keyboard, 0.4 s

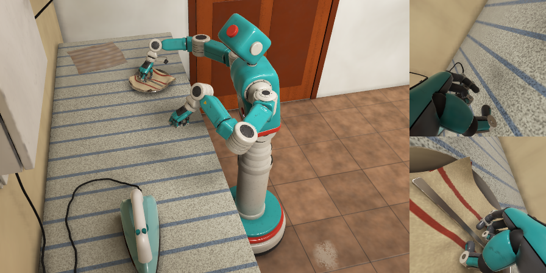R -254 989 1496, 1 100 0, -63 1 -78, 11, tips 11 17 72, 11 46 72, 4 29 49, -6 27 43, -14 25 40. L -84 882 1046, 0 100 0, 97 0 23, 12, tips 11 -16 72, 11 -46 73, 4 -28 49, -6 -26 43, -14 -26 39. Camera 994, 0 66 75, 100 -1 0

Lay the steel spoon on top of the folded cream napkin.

R> d1 r25 z12 thumb -1 -8 0 index -1 7 0
